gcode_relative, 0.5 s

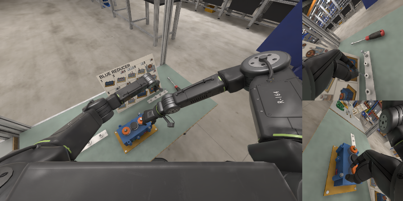R 330 12 1011, 0 0 -100, -10 99 0, 12, tips 13 22 105, 13 57 106, 6 36 62, -8 34 55, -18 34 49. L 614 -38 967, 0 0 -100, -91 41 0, 0, tips 12 -29 104, 13 -46 106, 5 -38 53, -8 -34 48, -18 -35 44. Base. Head 0 56. Camera 126 -1 1549, 56 0 -83, 0 -100 0

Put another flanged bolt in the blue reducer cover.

T1 G91 G1 X-42.7 Y-0.6 Z-0.1 A0.0 B0.0 C0.0 S12.3
T2 G91 G1 X-52.2 Y43.6 Z13.2 A0.1 B-0.1 C-14.4 S0.0
T2 M100 (ring) -1.0 -0.9 -0.7
T2 M100 (little) -0.7 -1.2 -1.1
